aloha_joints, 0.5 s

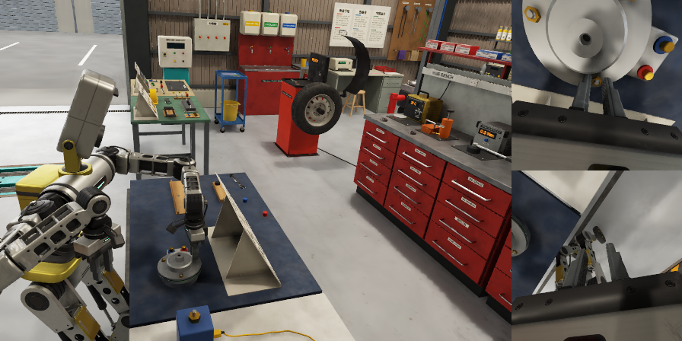R joints 107 87 -73 131 -66 114 -110, 263 -333 231, 0 0 -100, -35 -94 0, 29. L joints 84 10 -87 85 84 -92 -80, 438 -18 68, 0 0 -100, -42 91 0, 18. Torso joints 397. Base. Camera 657 -1073 886, -2 91 -41, 100 5 6
[1.470, 0.176, -1.521, 1.487, 1.474, -1.598, -1.405, 0.17, 1.859, 1.521, -1.274, 2.293, -1.148, 1.988, -1.924, 0.27, 0.397, 0.000, 0.000, 0.000]

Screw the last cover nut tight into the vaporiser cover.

[1.451, 0.175, -1.496, 1.493, 1.449, -1.621, -0.509, 0.17, 1.858, 1.523, -1.275, 2.295, -1.150, 1.986, -1.925, 0.27, 0.398, 0.000, 0.000, 0.000]
